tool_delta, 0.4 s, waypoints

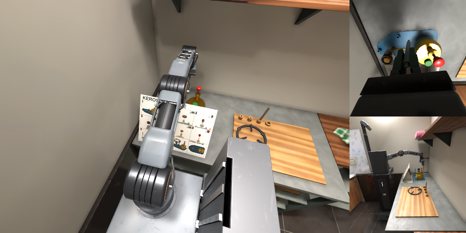R 82 591 779, 4 97 22, 98 0 -19, 12. Base. Head -75 52. Camera 836, 0 79 61, 100 0 0

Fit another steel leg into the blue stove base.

R491449546501500493496 B500500500 E500500
